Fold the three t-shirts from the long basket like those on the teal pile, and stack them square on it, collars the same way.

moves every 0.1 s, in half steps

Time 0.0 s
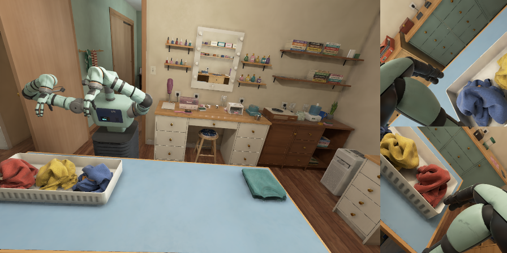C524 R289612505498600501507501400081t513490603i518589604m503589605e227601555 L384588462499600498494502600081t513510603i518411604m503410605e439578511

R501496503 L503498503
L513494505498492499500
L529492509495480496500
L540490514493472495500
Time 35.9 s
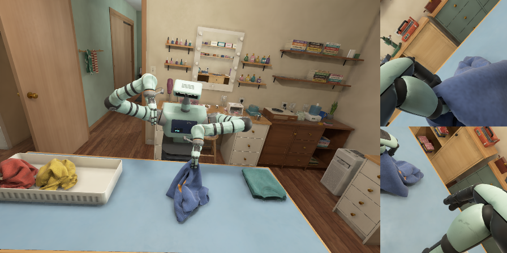C524 R459590469495600508533509406081t513490603i518589604m503590605e393584501 L524645440499598480502520598000t512469605i518458606m504457606e593591489

L498538547507500499500e497506497
L497532546506500500500
L497534550506500500500
L497536550507500499500
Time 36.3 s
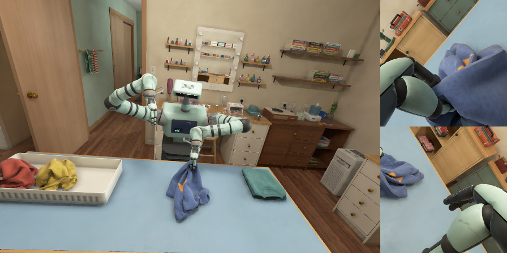C524 R459590469495600508533509406081t513490603i518589604m503590605e393584501 L523653450499599484502516599000t512469605i518458606m504457606e593593488

L497536546507500499500
L498536547506500500500
L498534547506500500500
L499518530
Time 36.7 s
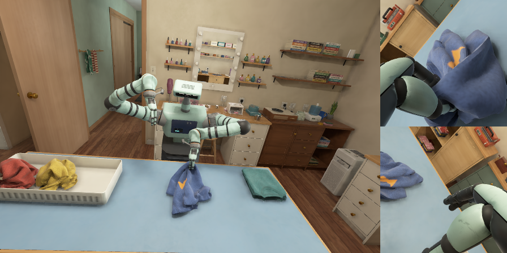C524 R459590469495600508533509406081t513490603i518589604m503590605e393584501 L523661460499599489502511599000t512469605i518458606m504457606e591595486

hold
hold
L501498503502500501500
hold
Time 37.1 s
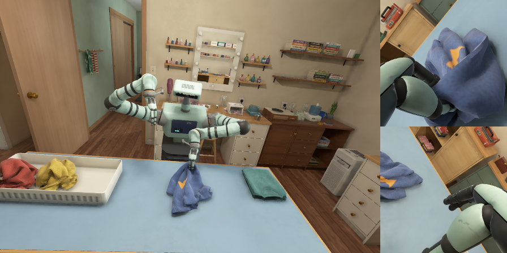C524 R459590469495600508533509406081t513490603i518589604m503590605e393584501 L523662460499599490502510599000t512469605i518458606m504457606e591595486

hold
L501498503t507459474i495529482
L501500503t505466481i497523487m501511493
L502502501t502486494i499505497m500499498
Lt501496499i499499499m500498499
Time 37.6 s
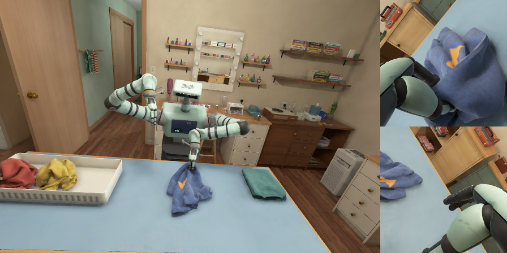C524 R459590469495600508533509406081t513490603i518589604m503590605e393584501 L523662460499599490502510599000t512469605i518456606m502457605e591596486

L500500500t501503500i500491500m501492500
L501498503t501500500i499496499m501496500
L504478506t501506499i499492498m501492500
L505458509t500502499i500498499m500498500
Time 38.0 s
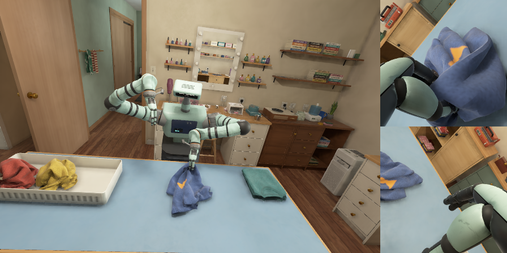C524 R459590469495600508533509406081t513490603i518589604m503590605e393584501 L523661460499599490502510599008t513471605i517450605m504450605e591595486

L506450511t500507500i500494500m500494500
L507448509t500504500i500497501m500497500
L507450509t500509500i500492501m500492500
L511448509t500512500i500489500m500488500
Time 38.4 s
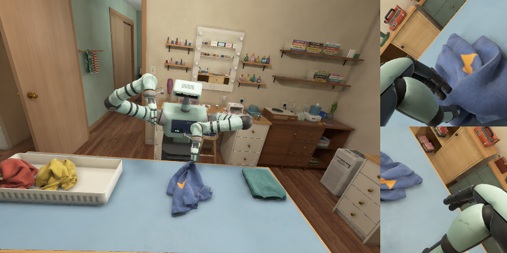C524 R459590469495600508533509406081t513490603i518589604m503590605e393584501 L524650462499599490502511599021t513477604i517443605m504444605e594588490

L522440509504504500500t500516500i500485500m500484500
L534430512507506499500t500518500i500483500m500483500
L542426513510506497500t500519500i500482500m500483500
L542428513512508498500t500518499i500483499m500482500
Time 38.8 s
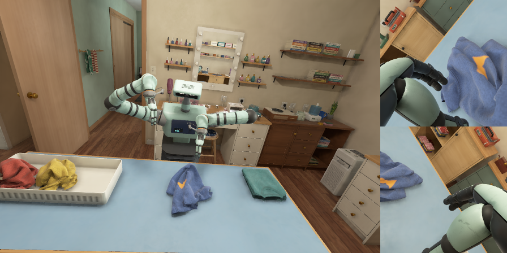C524 R459590469495600508533509406081t513490603i518589604m503590605e393584501 L531636464499600494506506600062t513497605i518423606m504424605e602581499

L540426512511508500500t500513499i500488499m500487500
L539424511509506499500
L539426511510508497500
L541426510510508497500
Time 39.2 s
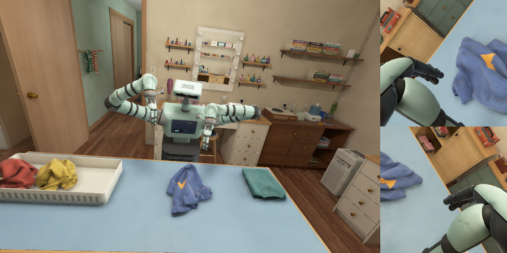C524 R459590469495600508533509406081t513490603i518589604m503590605e393584501 L540620467500600502512498599081t513510603i518411604m504411605e611577510

L541428510510506497500
L539428511510506497500
L539428511511508500500
L537432511509508499500
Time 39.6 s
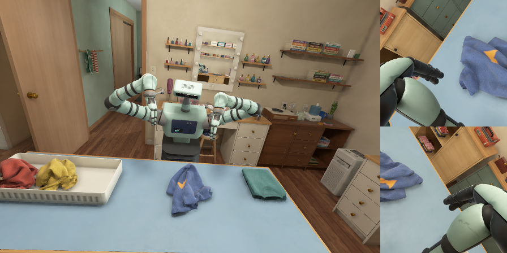C524 R459590469495600508533509406081t513490603i518589604m503590605e393584501 L549604469500600510518491598081t513510603i518411604m504411605e615575518

L523456507505504498500
hold
hold
hold
